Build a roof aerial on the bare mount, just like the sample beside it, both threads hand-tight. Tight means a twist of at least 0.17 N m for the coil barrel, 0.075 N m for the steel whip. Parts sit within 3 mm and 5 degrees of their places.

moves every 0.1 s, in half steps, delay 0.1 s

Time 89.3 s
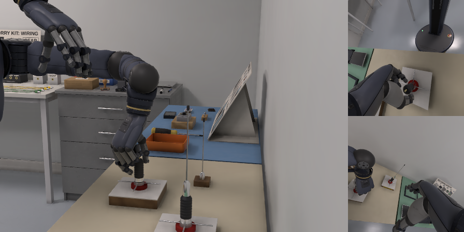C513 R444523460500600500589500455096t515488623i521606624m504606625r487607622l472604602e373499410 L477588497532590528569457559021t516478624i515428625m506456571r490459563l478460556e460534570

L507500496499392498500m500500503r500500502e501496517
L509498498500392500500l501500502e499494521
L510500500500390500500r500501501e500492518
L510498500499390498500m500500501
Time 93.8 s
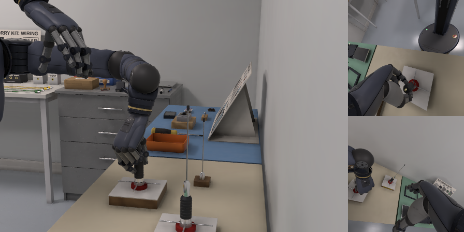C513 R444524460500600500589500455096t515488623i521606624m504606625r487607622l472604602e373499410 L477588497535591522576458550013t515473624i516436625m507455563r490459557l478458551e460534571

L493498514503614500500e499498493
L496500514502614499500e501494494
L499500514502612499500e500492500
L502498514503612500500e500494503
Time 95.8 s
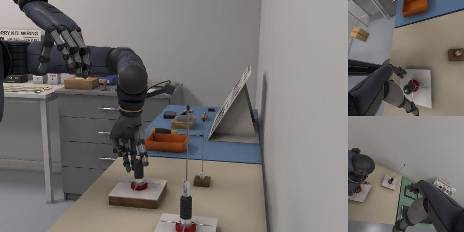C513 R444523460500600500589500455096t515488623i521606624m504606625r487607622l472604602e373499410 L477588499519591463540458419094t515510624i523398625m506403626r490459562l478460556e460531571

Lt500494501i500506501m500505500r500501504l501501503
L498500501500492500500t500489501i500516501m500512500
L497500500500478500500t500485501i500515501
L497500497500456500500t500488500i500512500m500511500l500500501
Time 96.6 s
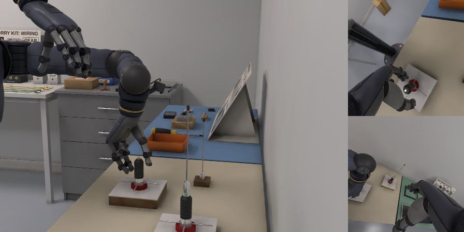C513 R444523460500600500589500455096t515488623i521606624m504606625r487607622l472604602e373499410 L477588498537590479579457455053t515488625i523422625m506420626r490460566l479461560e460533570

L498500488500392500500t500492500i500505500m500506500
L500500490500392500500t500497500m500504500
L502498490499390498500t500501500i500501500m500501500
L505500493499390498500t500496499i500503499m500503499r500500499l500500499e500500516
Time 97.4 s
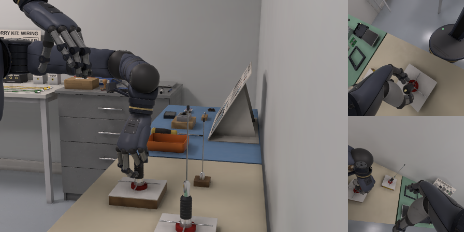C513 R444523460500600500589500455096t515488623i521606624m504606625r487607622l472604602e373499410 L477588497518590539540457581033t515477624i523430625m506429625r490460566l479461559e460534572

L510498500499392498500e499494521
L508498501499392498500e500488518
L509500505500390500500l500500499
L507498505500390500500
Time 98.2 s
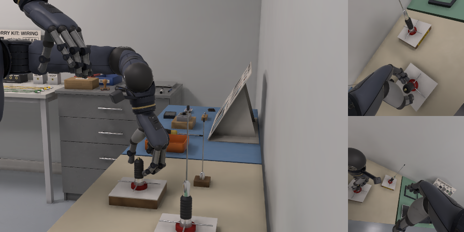C513 R444523460500600500589500455096t515488623i521606624m504606625r487607622l472604602e373499410 L479588498461591516416457534036t515479624i523428625m506428625r490460567l478461559e460531578

L498500510500390500500e501500494
L498500510500390500500e501500492
L496500508500394500500e501502486
L495500507502412499500
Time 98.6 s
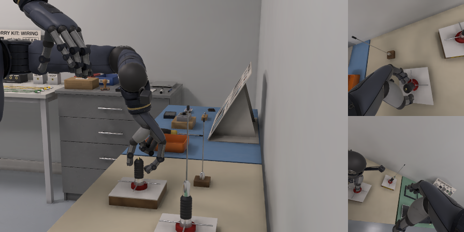C513 R444523460500600500589500455096t515488623i521606624m504606625r487607622l472604602e373499410 L479588499462591482418458462036t515479624i523428625m506428625r490460567l478461559e460531578

L495500504500434500500
L497500503501464502500
L500500500501488502500
L500500500500498500500
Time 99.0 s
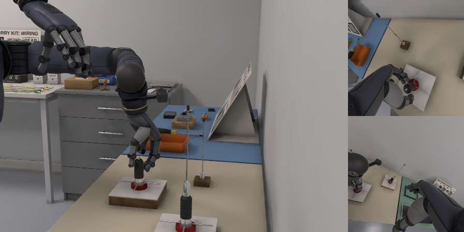C513 R444523460500600500589500455096t515488623i521606624m504606625r487607622l472604602e373499410 L478588499472591469439458432036t515479624i523428625m506428625r490460567l478461559e460532576

L500500500
Lt500496500i500503500m500504500
Lm500505500
Lt500496500i500503500
Lt500496500i500503500m500505500
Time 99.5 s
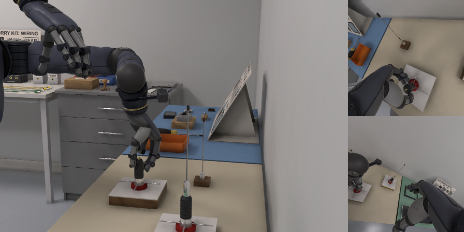C513 R444523460500600500589500455096t515488623i521606624m504606625r487607622l472604602e373499410 L478588499472591469440458432030t515476624i523431625m506431625r490460567l478461559e460532576

Lt500501500i500503500m500505500
Li500503500m500505500
Li500503500m500505500
Li500503500m500505500
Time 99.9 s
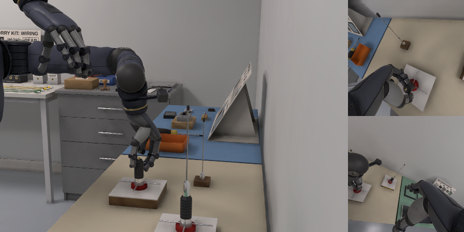C513 R444523460500600500589500455096t515488623i521606624m504606625r487607622l472604602e373499410 L478588499472591469440458432025t515476624i523434625m506437625r490460567l478461559e460532576

L500498500500504500500i500503500m500499500
L500498497500524500500i500503500
L502500496500550500500i500504500
L504500492500580500500t500491498i500503499m500506498r500500498e499492511
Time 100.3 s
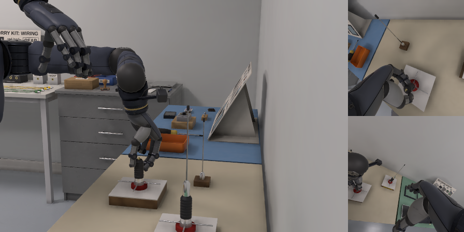C513 R444523460500600500589500455096t515488623i521606624m504606625r487607622l472604602e373499410 L479588499470591471435458437025t515477624i524437625m506437625r490460567l478461559e460532576

L502500490500602500500t501483496i499506498m500511497r500500497l501499498e499492511
L501500489500612500500t501482495i499507497m500511496l501499497e499494511
L498500488500614500500t501481495i499509497m499512495r500500497e499500508
L497500487498616501500t501479494i498510497m499513495r500500497l501500498e499502506
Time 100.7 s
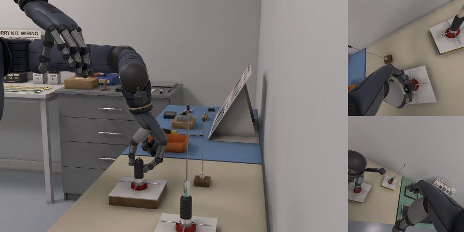C513 R444523460500600500589500455096t515488623i521606624m504606625r487607622l472604602e373498410 L479588499458591498409458494021t516474624i524438625m506438626r490460564l479460558e460530578

L493500488498616501500t501477493i498511497m499514494r500500497l500500498
L491498489498616501500t501476492i498511496r500500497l500500498
L487500490500616500500r500500497l500500498
L486500493501614502500l500499498
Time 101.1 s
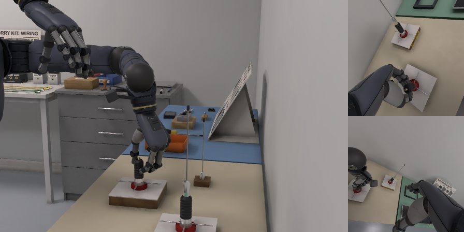C513 R444523460500600500589500455096t515488623i521606624m504606625r487607622l472604602e373499410 L479588498471591531436458565020t516473624i523438625m505439626r490460561l479460555e460531578

L485500494501614502500r500499497l500499498e500504487
L483500498501616502500e502502480
L483498501501616502500e500504484
L485498504503616503500r499499499l500499499e501504479
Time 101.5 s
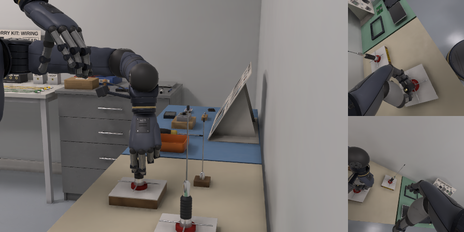C513 R444524460500600500589500455096t515488623i521606624m504606625r487607622l472604602e373499410 L478588497505591542507458591020t515473624i523438625m505439625r490459557l478459552e460533575

L485500507504616502500
L486498509503616500500
L489498512503614500500r500499499
L492498512503614500500e500494487
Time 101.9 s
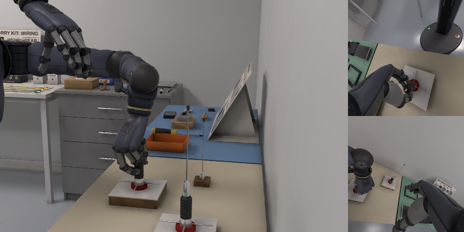C513 R444524459500600500589500455096t515488623i521606624m504606625r487607622l472604602e373499410 L477588497535591523574458553020t515473624i523438624m505439625r490458557l478458551e460534571

L495498512504616499500e500490490
L499498514504616499500e499492496
L500498513502612499500e500492500
L502498512502594499500
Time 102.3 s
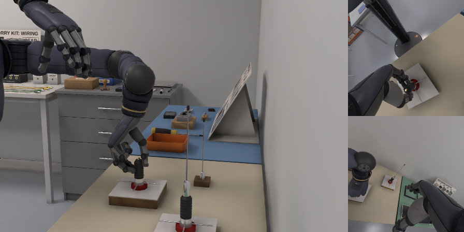C513 R444523459500600500589500455096t515488623i521606624m504606625r487607622l472604602e373499410 L477589498541591489588458478020t516473624i523438624m505440625r490458556l478458551e460533569

L503498510502570499500
L504498507503538497500t496475491
L502498506
hold
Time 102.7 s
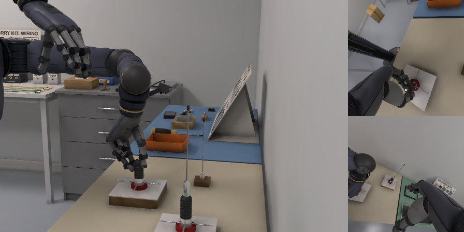C513 R444523459500600500589500455096t515488623i521606624m504606625r487607622l472604602e373498410 L477589498529591470565458437018t520473624i523438625m505443625r490458556l478458551e460532570

L501498504500500497500t493476491m501509495
L501498504500498497500t496482494i499509497m501507496
L501496504500490497500t498494499i500503500m500502499
L501494504500478497500t500501500i500499500m500499500
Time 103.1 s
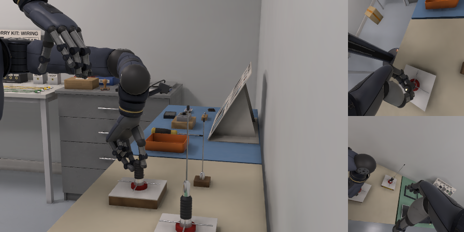C513 R444523459500600500589500455096t515488623i521606624m504606625r487607622l472604602e373498410 L477589498529591470565458436018t520473624i523438625m505442625r490458556l478458551e460532569

L501490504500464497500t500502500i500498500m500498500
L500486503499450498500t500502500i500497500m500497500
L500484500499434498500t501503500i500496500m500496500e501494502
L499484496500422500500t498506500i500492501m500486500r500500503l501502502e500494503
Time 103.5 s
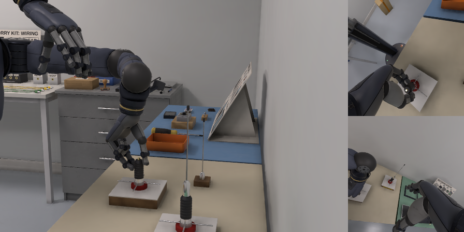C513 R444523460500600500589500455096t515488623i521606624m504606625r487607622l472604602e373498410 L477587499536591478578458454024t520476624i523435625m505439625r490458556l478458551e460533570

L499484493500414500500t496503500i500493500m501487500r500501504l500501503e499494506
L499484493500410500500r500502507l500502506e501490504
L501482494500408500500t497499500m501498500r500500504
L501480494499408498500r500500504l500500503
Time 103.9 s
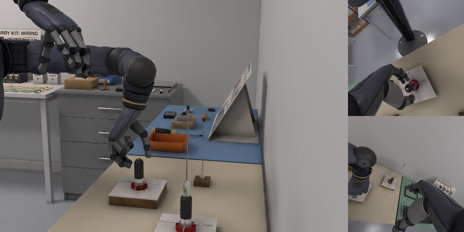C513 R444524460500600500589500455096t515488623i521606624m504606625r487607622l472604602e373499410 L477584499542591504590458508039t517480624i523428625m505426625r490459560l478460555e460531570

L502480496499408498500t499500500r500500502l501500502
L502482496500406500500r500500502
L505482496500406500500r500500502e500486516
L506484498500408500500r500501501l500500501e500482516
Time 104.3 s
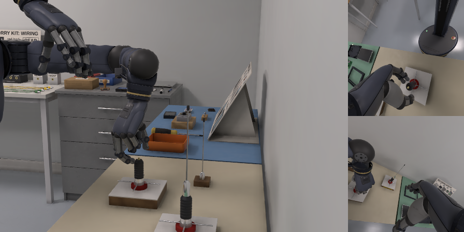C513 R444523460500600500589500455096t515488623i521606624m504606625r487607622l472604602e373499410 L477579498530590530564457564038t516480624i523427625m506426625r490459564l479461558e460530572

L507484499497408500500r500501501e500482518
L511488504497408500500
L522498521489408499500
L536506537479410497500
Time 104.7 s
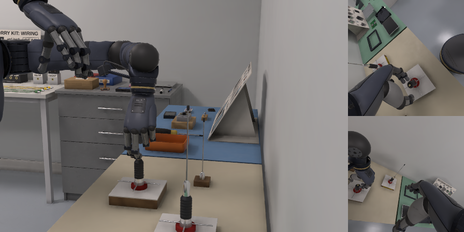C513 R444524460500600500589500455096t515488623i521606624m504606625r487607622l472604602e373499410 L478576499504591542508458590038t515480624i523427625m506426625r490460566l478461559e460526576

L549516553472412495500
L555524561469414494500e476516600
L555528563468414493500
L554528562468414493500
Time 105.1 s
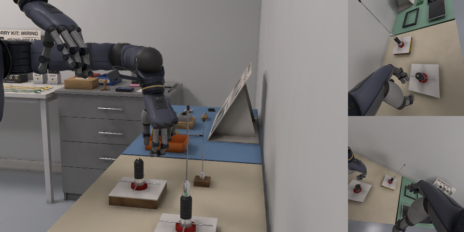C513 R444523460500600500589500455096t515488623i521606624m504606625r487607622l472604602e373499410 L487580508485597519447476581038t515480624i523427625m506426625r490460566l478461559e457529595

L554528562468414493500
L554528562468412493500
L553530560468412493500
L551530559470414491500e478522533
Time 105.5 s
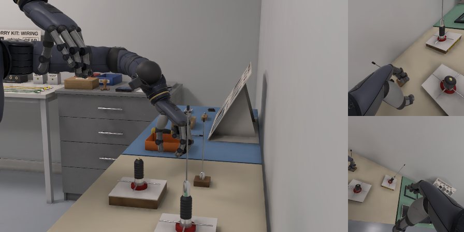C513 R444523460500600500589500455096t515488623i521606624m504606625r487607622l472604602e373499410 L499586520489598486407494536038t515480624i523427625m506426625r490460566l478461559e451534611

L548528554471418493500e485518520
L543526545474424493500e494520505
L537526526479440494500e502524490
L532526504485458494500e509522480
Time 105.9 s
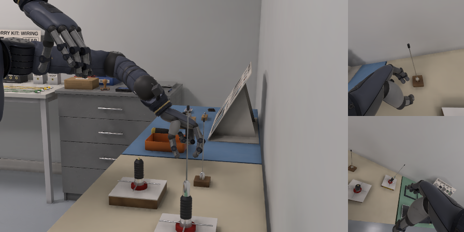C513 R444523460500600500589500455096t515488623i521606624m504606625r487607622l472604602e373499410 L511592531510593464403501476038t515480624i523427625m506426625r490460566l478461559e448539616

L524522488492478499500
L515516480
L507508486
L502502496502500499500
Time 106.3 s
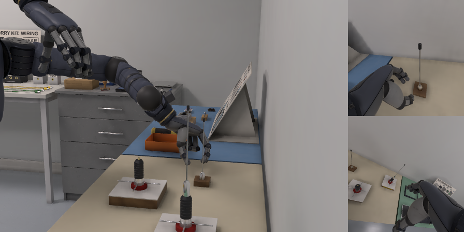C513 R444523460500600500589500455096t515488623i521606624m504606625r487607622l472604602e373499410 L516596530518590460409500458038t515480624i523427625m506426625r490460566l478461559e450543611

hold
hold
Li500499500
Lt500503501i500495502m500504498
Lt499513502i497484503m499517487
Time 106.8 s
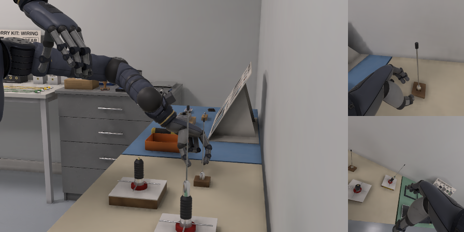C513 R444523460500600500589500455096t515488623i521606624m504606625r487607622l472604602e373499410 L517597529519590461409500458038t515480624i523427625m506426625r490460566l478461559e450543610

Lt500524500i496475500m499529467
Lt500526498i495475497m500524459
Lt500520497i494484496m501512465
hold
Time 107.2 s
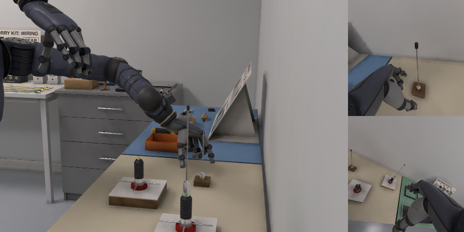C513 R444523460500600500589500455096t515488623i521606624m504606625r487607622l472604602e373499410 L517597529519590461409500458058t515501625i520402626m505455594r490460566l478461559e450543610

Lm501500492
hold
L502500499t500496501i500504500
L504508492t500489501i500512500
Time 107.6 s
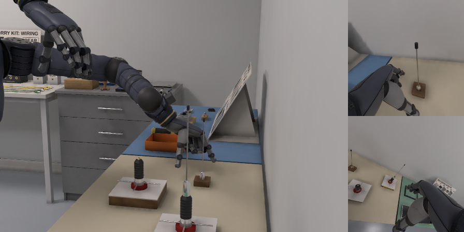C513 R444523460500600500589500455096t515488623i521606624m504606625r487607622l472604602e373499410 L517597529519590461409500458070t515512623i515398625m506457574r490460566l478461559e450543610

L507516484t500486501i500510500
L508520478t500487500i500507499
L509518477t500488500i500509499
L511514478t500487500i500511500
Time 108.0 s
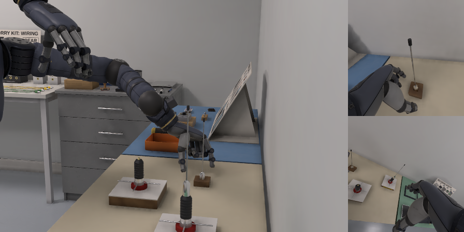C513 R444523460500600500589500455096t515488623i521606624m504606625r487607622l472604602e373499410 L518599526519590461409500458050t515498624i515410626m506457574r490460566l478461559e451544607

L510510481t500487500i500512500
L507506486t500489500i500512500
L504504489t500491500i500510500
Lt500493500i500505500
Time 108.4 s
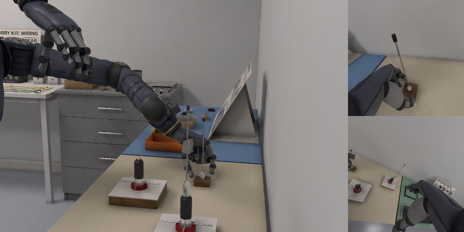C513 R444523460500600500589500455096t515488623i521606624m504606625r487607622l472604602e373499410 L520602522519590461409500458028t515483624i515424625m506457574r490460566l478461559e453546602

Lt500498500i500503500
Lt500497500
Lt500496499i500507499
Lt500497500i499504500
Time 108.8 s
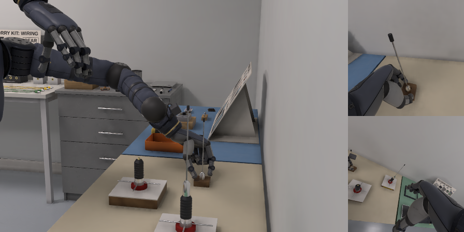C513 R444523460500600500589500455096t515488623i521606624m504606625r487607622l472604602e373499410 L520602521519590460409500458019t515477624i515430625m506457574r490460566l478461559e453546602

Lt500496500i500505500
Li500504500
Lt500496500i500505500
Lt500496500i500505500
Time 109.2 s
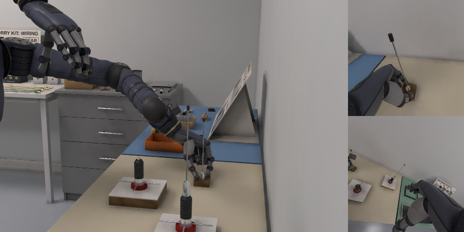C513 R444523460500600500589500455096t515488623i521606624m504606625r487607622l472604602e373499410 L520602521519590461409500458011t515473624i515436625m506457574r490460566l478461559e453546602

Lt500496500i500505500
Lt500496500i501505500
Lt500496500i501505500
Lt500499499i500502499
